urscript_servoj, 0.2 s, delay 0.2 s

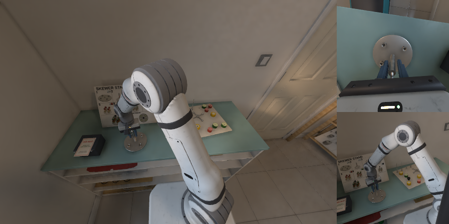R joints -41 27 109 0 44 -152, 438 327 77, 0 -1 -100, -22 97 -1, 24. Torso joints 455. Base. Camera 6 143 671, 72 -6 -69, -9 -100 0
servoj([-0.7157, 0.4795, 1.9032, -0.0080, 0.7608, -2.6466])
rq_move(198)
set_torso([0.455])
set_base([0.000, 0.000, 0.0000])

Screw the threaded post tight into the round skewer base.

servoj([-0.7170, 0.4798, 1.9042, -0.0092, 0.7602, -2.7520])
rq_move(231)
set_base([0.000, 0.000, -0.0001])
